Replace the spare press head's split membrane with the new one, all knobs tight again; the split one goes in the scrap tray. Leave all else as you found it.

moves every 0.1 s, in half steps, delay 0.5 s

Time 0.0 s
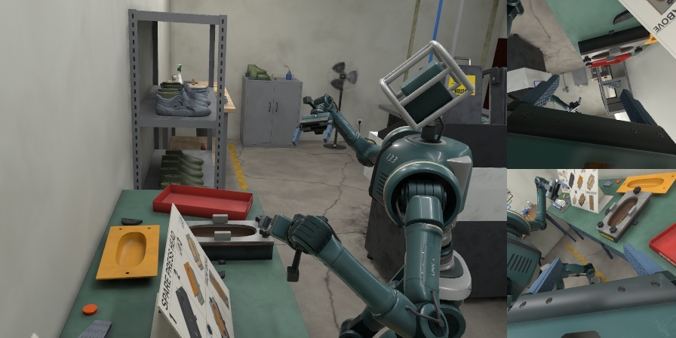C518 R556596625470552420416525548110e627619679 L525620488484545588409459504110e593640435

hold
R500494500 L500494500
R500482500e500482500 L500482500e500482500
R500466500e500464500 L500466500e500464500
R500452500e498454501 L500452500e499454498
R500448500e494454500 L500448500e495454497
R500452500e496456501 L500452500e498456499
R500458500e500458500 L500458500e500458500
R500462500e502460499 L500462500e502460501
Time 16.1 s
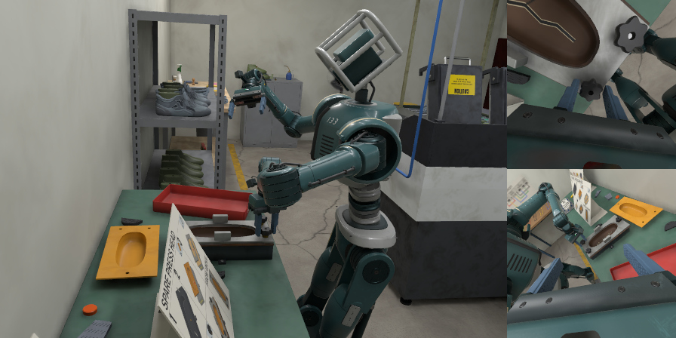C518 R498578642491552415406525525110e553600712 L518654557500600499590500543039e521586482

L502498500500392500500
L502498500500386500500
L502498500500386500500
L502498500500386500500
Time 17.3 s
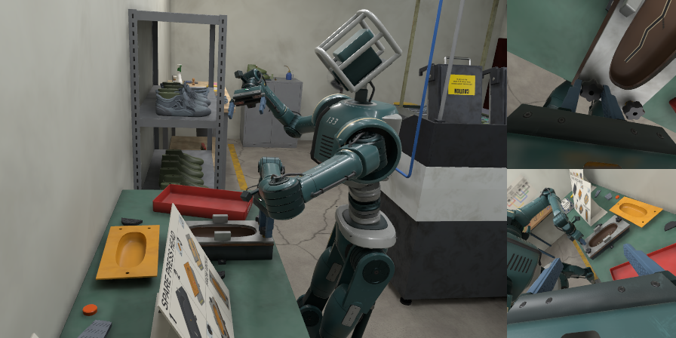C518 R498578641491552415406525525110e553600712 L518654556500600499442501582036e523593482

L500494502502388500500
L500494502502388500500e506512500
L500494502502386500500
L498494502502386500500
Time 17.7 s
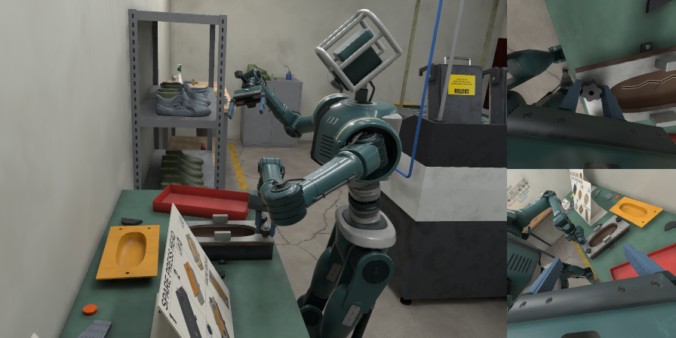C518 R498578642491552415406525525110e553600712 L518654556500600499403501523036e524596481

L498492502502386500500
L498492502502386500500
L498492502502388500500
L498492502502388500500
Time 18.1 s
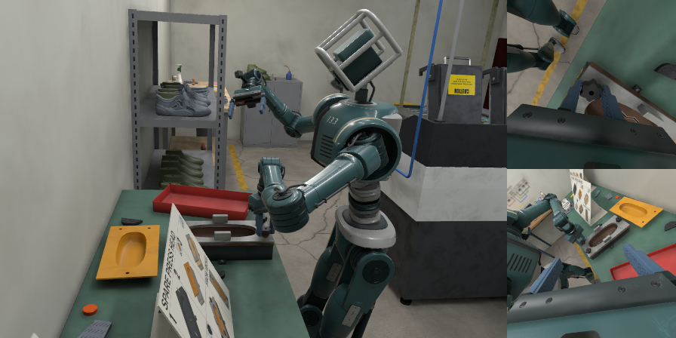C518 R498578642491552415406525525110e553600712 L518654556500600500417500444036e526600481

L498492502502388500500e506514502
L498490502502386500500
L498490502502386502500
L498490500502394502500
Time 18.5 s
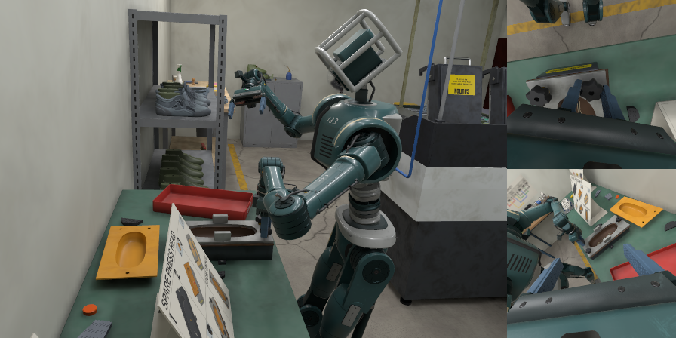C518 R498578642491552415406525525110e553600712 L518654556500600500495500400036e528606482

L498490500500434502500
L498490500500474502500
hold
hold
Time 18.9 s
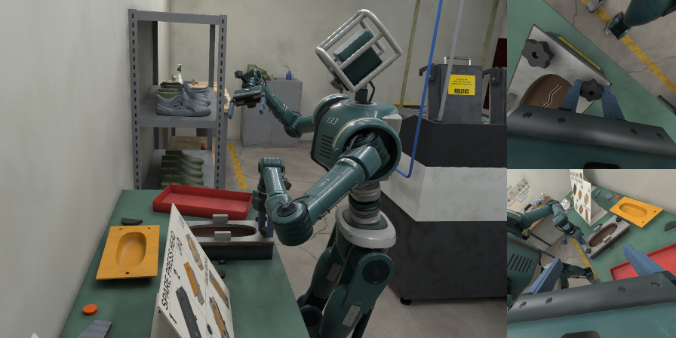C518 R498578642491552415406525525110e553600712 L518654556500600500562500421036e529609483

L498490500500500502515
L498490500500500502511
hold
L502500500500502500500
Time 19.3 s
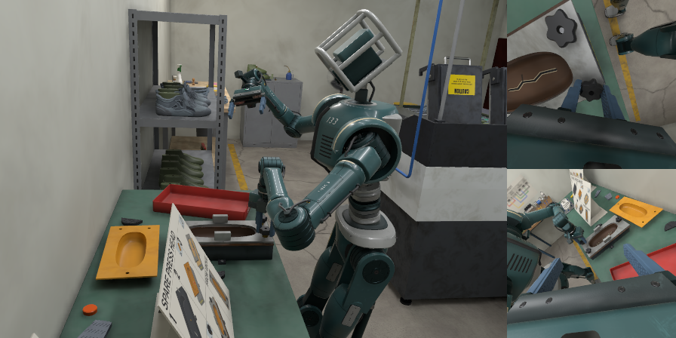C518 R498578642491552415406525525110e553600712 L518654556500600500588500452036e531612483

L502502500500510498500
L502502500500546500500
L500502500500586500500
L500502500500606500500
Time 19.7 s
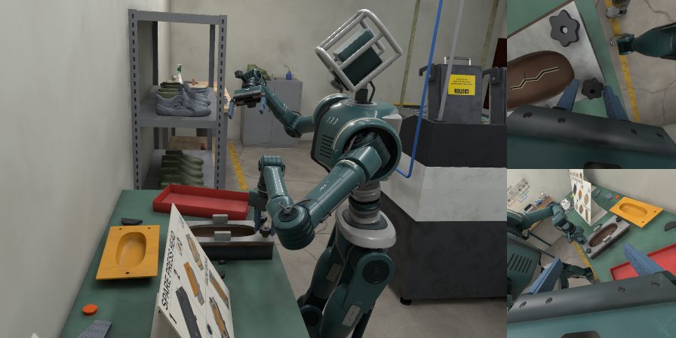C518 R498578642491552415406525525110e553600712 L518652556499600500588501452047e531612483

L500500498498610500500
L502500500500610500500e490472494
L502500500500610500500
L500502500500610500500
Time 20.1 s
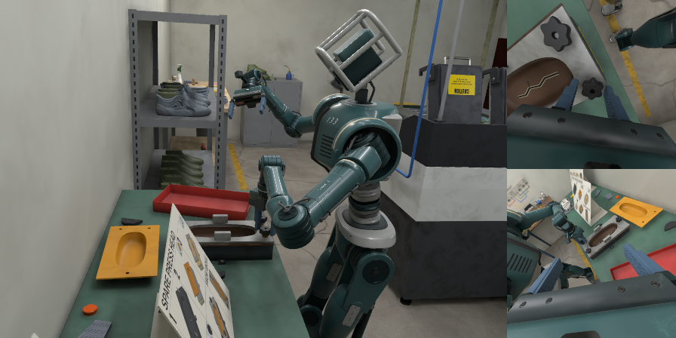C518 R498578642491552415406525525110e553600712 L518652557499600500575501434047e530611483

L500502500500612500500
L500500500500612500500
L500500500500610502500
L500500500500610500500
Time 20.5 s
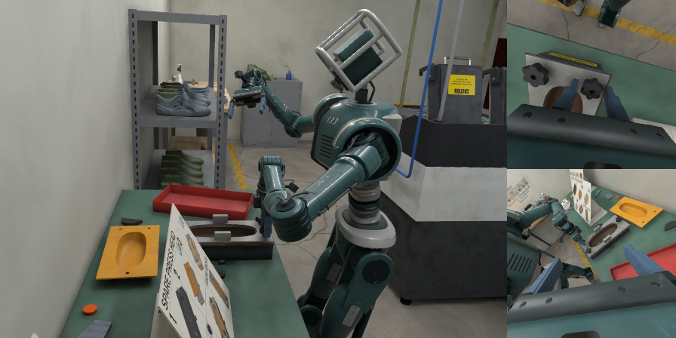C518 R498578642491552415406525525110e553600712 L518653557500600500506500400047e528606482

L500500500500612500500
L500500500500610500500e492478496
L500500500500610500500
L500500500500612500500
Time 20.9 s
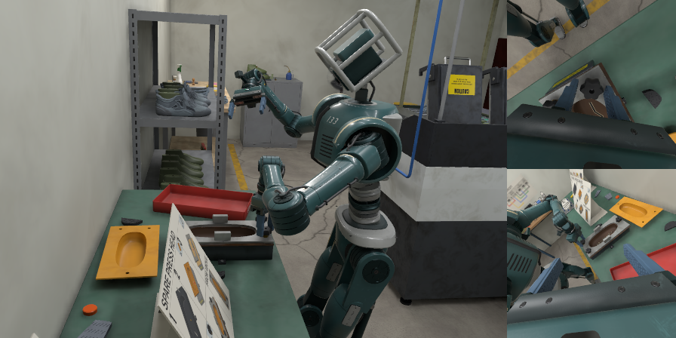C518 R498578642491552415406525525110e553600712 L518653557500600500432500427047e527602482

L500502500500612500500
L500502500500610500500
L500500500500610500500
L500500500500610500500e492476500
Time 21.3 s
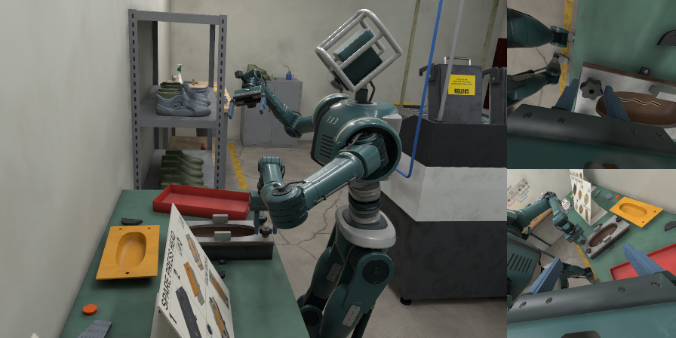C518 R498578642491552415406525525110e553600712 L518653556500600500400500498047e525598481

L500500500500610500500
L500500500500610500500
L502502500500612500500
L500500500500612500500
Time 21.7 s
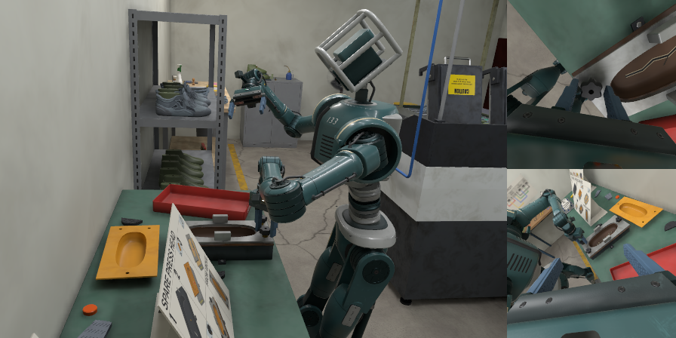C518 R498578642491552415406525525110e553600712 L518653557500600500430501571047e524594481

L500500500500612500500
L500500500500610500500
L500502500500602500500
L500500500500566500500
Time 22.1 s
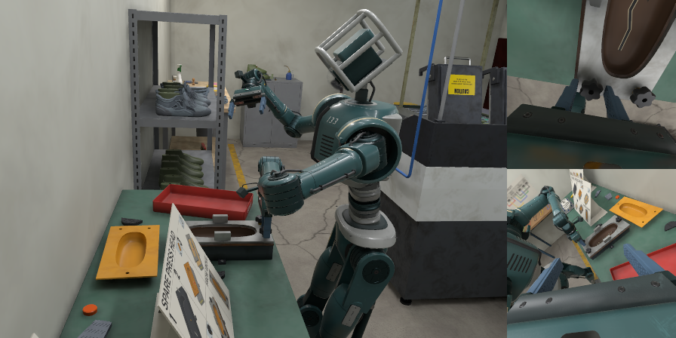C518 R498578642491552415406525525110e553600712 L518653556500600499502501600047e522590482

L500500500500526500500
hold
L500500500500500500460
L500500500500500500460
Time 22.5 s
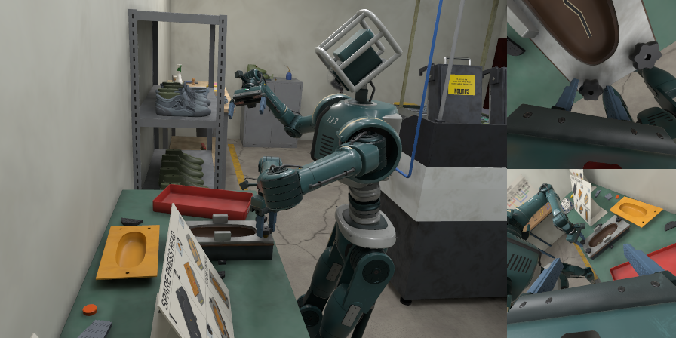C518 R498578642491552415406525525110e553600712 L518654556500600499574500568047e521587482

L500500500500500500460
L500500500500500500462
L502500500500492500500e498492500
L502500500500454500500
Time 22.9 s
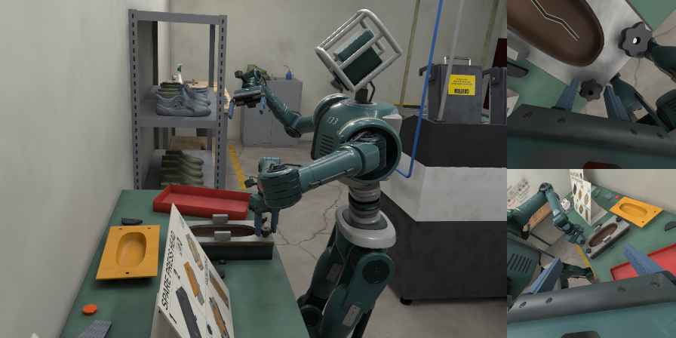C518 R498578642491552415406525525110e553600712 L518654557500600499586500552047e521586482

L502500500500414500500
L502498500500392500500
L502498500500388500500
L502498500500388500500
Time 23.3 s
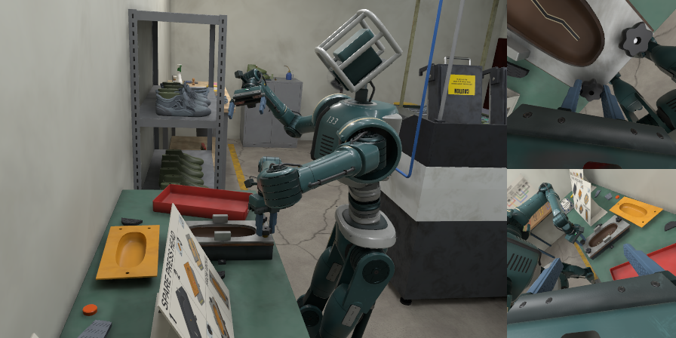C518 R498578642491552415406525525110e553600712 L518654556500600499585501553036e521586482

L502498500500388500500
L502498502502388500500
L502498502502388500500
L502496502500388500500e504512498
